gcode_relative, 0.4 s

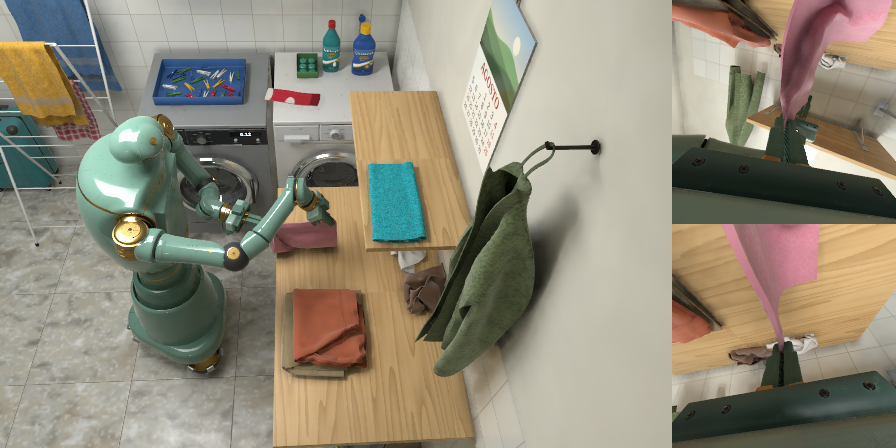R 693 -88 1037, 56 0 -83, 0 100 0, 3. L 460 -86 1036, 94 -34 -3, 34 94 0, 4. Base. Camera 599 -1167 2450, 6 60 -80, 100 -6 3

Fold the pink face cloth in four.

T1 G91 G1 X-0.1 Y-32.4 Z-32.5 A0.0 B0.0 C0.0 S0.0
T2 G91 G1 X-0.8 Y-31.5 Z-32.9 A0.0 B0.0 C0.0 S0.0
